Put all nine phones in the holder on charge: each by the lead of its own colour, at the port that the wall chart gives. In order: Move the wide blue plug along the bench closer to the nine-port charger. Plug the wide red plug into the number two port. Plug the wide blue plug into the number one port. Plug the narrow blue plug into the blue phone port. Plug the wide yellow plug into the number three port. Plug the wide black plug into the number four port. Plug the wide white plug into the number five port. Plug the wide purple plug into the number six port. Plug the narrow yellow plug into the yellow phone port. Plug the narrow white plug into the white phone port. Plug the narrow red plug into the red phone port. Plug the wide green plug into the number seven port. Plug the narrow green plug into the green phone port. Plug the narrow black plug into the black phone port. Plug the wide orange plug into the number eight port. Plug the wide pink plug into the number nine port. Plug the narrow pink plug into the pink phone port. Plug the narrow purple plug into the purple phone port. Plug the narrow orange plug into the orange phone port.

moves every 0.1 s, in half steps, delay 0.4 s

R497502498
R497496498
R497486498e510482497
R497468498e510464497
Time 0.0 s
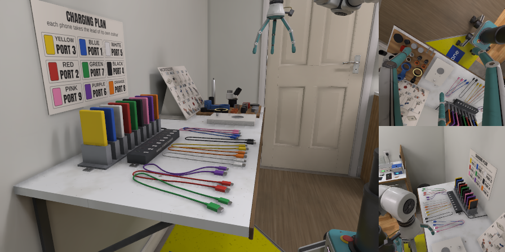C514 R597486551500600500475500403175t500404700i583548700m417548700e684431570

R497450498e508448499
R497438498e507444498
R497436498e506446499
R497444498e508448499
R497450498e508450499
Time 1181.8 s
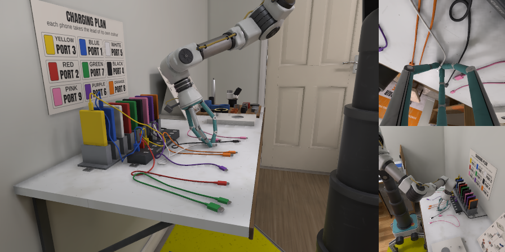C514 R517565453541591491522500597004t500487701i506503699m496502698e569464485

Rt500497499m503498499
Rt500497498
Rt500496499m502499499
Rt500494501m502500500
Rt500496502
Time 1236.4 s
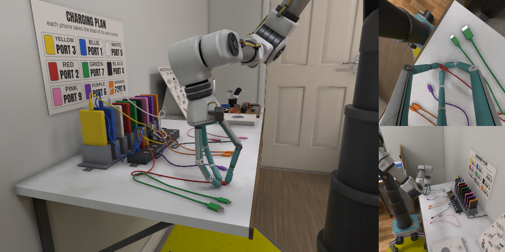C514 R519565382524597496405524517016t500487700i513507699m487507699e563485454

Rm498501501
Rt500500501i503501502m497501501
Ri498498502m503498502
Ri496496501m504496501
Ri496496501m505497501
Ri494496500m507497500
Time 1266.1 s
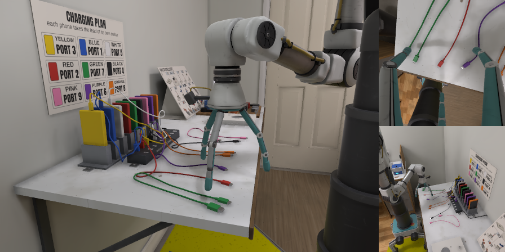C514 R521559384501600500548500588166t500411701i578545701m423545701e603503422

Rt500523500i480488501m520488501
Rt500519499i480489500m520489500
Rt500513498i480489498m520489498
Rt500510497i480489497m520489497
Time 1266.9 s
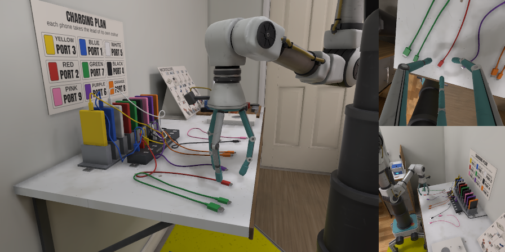C514 R521559384501600500548500588045t500467704i523514706m477513706e603503422

R502504507496506495500i496497497m505497497
R502506514492512487500m503499498
R503508520489514482500
R502508521489516482500
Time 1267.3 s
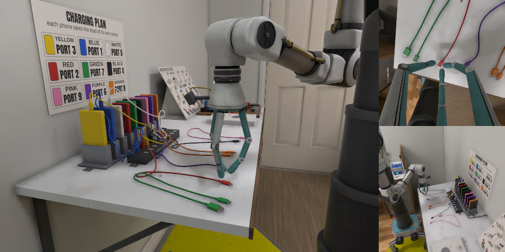C514 R521559384501600500548500588012t500477700i506504700m494504700e603503422

R502506517492512487500
R501502508495506494500
hold
hold
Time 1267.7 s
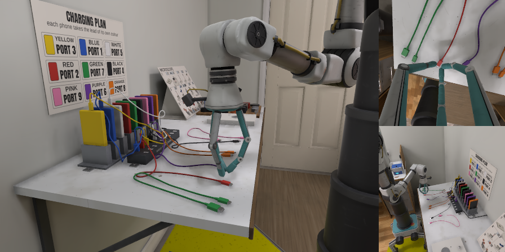C514 R522560386509599494555500584009t500478699i505502699m495502698e601503420

hold
R502512501
R500522500500498500500
R500526500
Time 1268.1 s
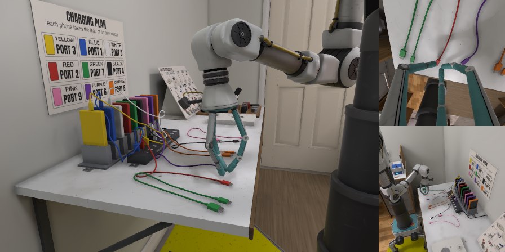C514 R522560387512599492557500582009t500478699i505502699m495502698e600503420

R500522500500498500500
R502518501
R502514501
R503510500
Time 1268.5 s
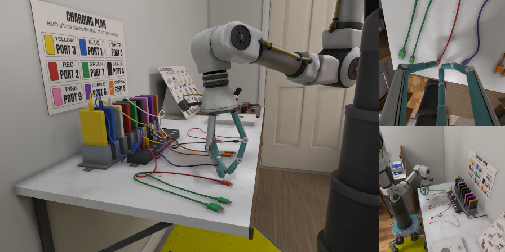C514 R522562387512599492556500583009t500478699i505502699m495502698e600503420

hold
R501504498
R501504498t500500501
hold
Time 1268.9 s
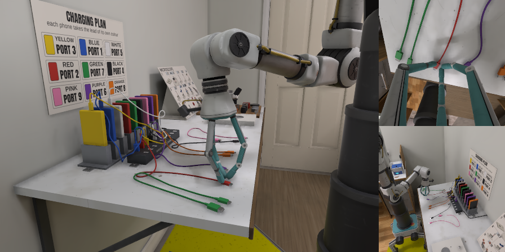C514 R522565387512599492556500583009t500478699i505502699m495502698e600503420

R500504497t500501501
hold
R500504497
R498504499t500500499
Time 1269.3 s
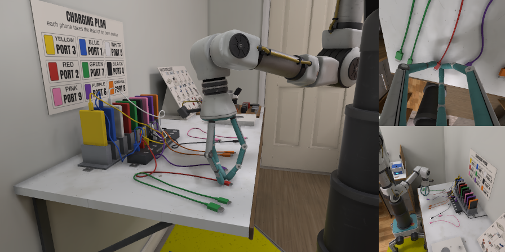C514 R522565386512599492556500583009t500477700i505502699m495502698e600503420

R500504497
hold
R501504498
hold
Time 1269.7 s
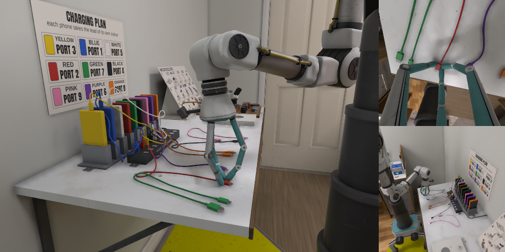C514 R521565385512599492556500583009t500478700i505502699m495502698e600503419

hold
Rt500499500
hold
Rt500498501
hold
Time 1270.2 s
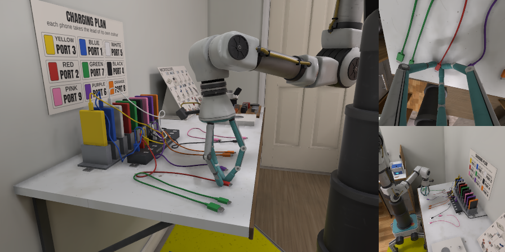C514 R521566385512599492556500583009t500478700i505502699m495502698e599503419

R502500501
R502490501t500498501e491498506
R502480501
R502480501t500501500
hold
Rt500501499
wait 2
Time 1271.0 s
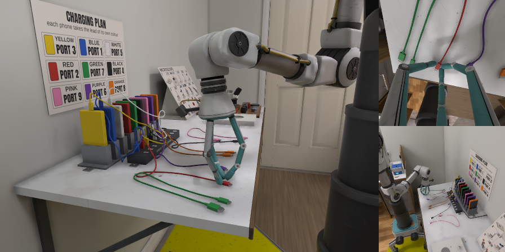C514 R521563385512599492556500583010t500477700i505502699m495502698e599503420

Rt500491500
hold
Rt500494500
hold
hold
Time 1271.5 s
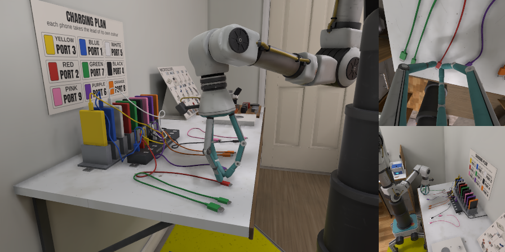C514 R521563385512599492556500583013t500472700i505502699m495502698e599503419

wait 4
R511502508500496500500
R516504515500494500500
R520508517500494500500
R515510514
R507510508
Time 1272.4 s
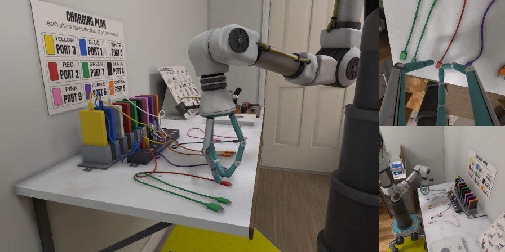C514 R521563386512599492555500583015t500469700i505502699m495502698e599503420

R502510504500498500500
hold
hold
hold
